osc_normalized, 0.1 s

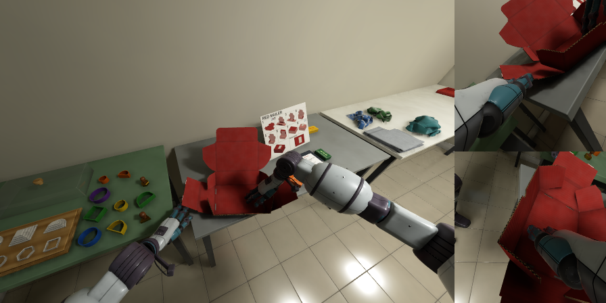R 562 -229 822, -4 -39 -92, 12 91 -39, 35, tips 72 128 92, 38 177 119, 6 190 126. L 398 219 802, 13 -1 -99, -98 13 -13, 35, tips 72 -128 92, 37 -177 121, 6 -190 125. Base. Head 0 42. Camera 157 0 1515, 74 0 -67, 0 -100 0

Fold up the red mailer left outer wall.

[0.000, 0.000, 0.000, 0.000, 0.000, 0.000, 0.66, 0.000, 0.000, 0.000, 0.000, 0.000, 0.000, 0.000, 0.000, 0.000, 0.015, 0.020, 0.020, -0.005, -0.010, -0.070, 0.38, 0.000, 0.000, 0.000, 0.002, -0.002, -0.010, 0.000, 0.000, 0.000, 0.000, 0.000, 0.000, 0.000, 0.000]
